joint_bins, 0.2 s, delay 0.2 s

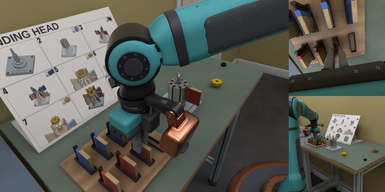R joints -69 -1 107 0 74 -136, 272 534 53, 0 0 -100, 41 -91 0, 10. Camera -6 640 408, 74 -33 -59, -43 -90 -4

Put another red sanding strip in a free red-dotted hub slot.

128 127 123 128 134 128 0
